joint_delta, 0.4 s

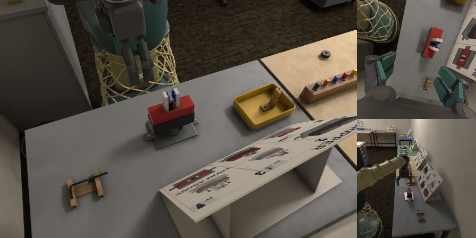R joints 138 32 64 105 -52 -83 -34, 645 -58 231, 1 1 -100, 100 10 1, 98. Torso joints 464. Camera 1069 -88 601, -55 17 -81, 30 96 0

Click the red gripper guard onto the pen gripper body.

R535561497540507465489509 T501
